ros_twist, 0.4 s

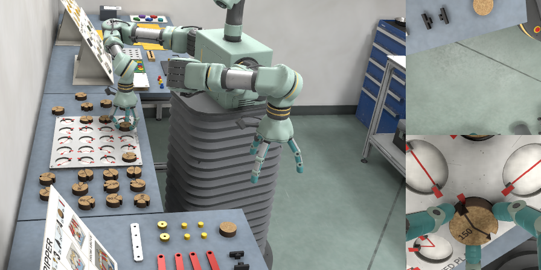R 359 -186 33, 0 -1 -100, -100 -3 0, 45, tips 0 -30 146, 27 15 146, -27 15 146. L 209 570 260, 0 0 -100, 0 -100 0, 142, tips 0 82 147, 71 -41 147, -71 -41 147. Base. Camera 903 1466 932, -42 -78 -47, -90 44 8

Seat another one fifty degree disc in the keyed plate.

right_twist: {linear: {x: -0.003, y: -0.003, z: -0.013}, angular: {x: 0.00, y: 0.00, z: 0.00}}
right_gripper: {position: 0.030}
right_thumb: {thumb_x: 0.000, thumb_y: 0.000, thumb_z: 0.000}
right_index: {index_x: 0.000, index_y: 0.000, index_z: 0.000}
right_middle: {middle_x: 0.000, middle_y: 0.000, middle_z: 0.000}
left_twist: {linear: {x: 0.000, y: 0.000, z: 0.000}, angular: {x: 0.00, y: 0.00, z: 0.00}}
left_gripper: {position: 0.142}
left_thumb: {thumb_x: 0.000, thumb_y: 0.000, thumb_z: 0.000}
left_index: {index_x: 0.000, index_y: 0.000, index_z: 0.000}
left_middle: {middle_x: 0.000, middle_y: 0.000, middle_z: 0.000}
cmd_vel: {linear: {x: 0.000, y: 0.000}, angular: {z: 0.000}}
